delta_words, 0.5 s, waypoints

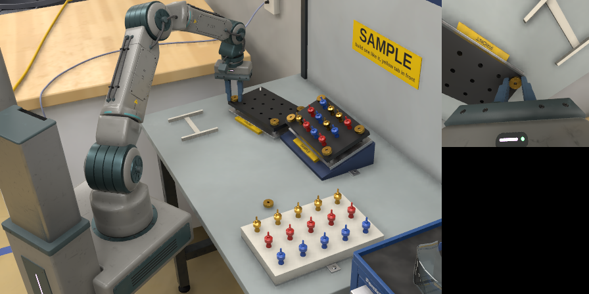R -23 924 1681, -1 100 1, -97 -1 25, 25. Base. Camera 1782, -4 55 83, 100 7 0

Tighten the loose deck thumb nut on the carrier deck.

R near 1 ccw 41 open 15 B500500500
